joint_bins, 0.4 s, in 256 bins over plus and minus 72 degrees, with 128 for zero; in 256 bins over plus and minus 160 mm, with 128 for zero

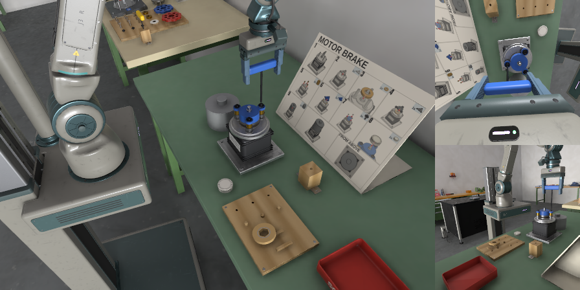R joints -12 20 -13 102 5 59 79, 539 15 270, 0 0 -100, -99 -13 0, 84. Torso joints 544. Base. Camera 247 -672 737, 15 70 -70, 95 -29 -8

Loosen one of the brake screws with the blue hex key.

115 130 112 129 133 128 208 172 128 128 128 128
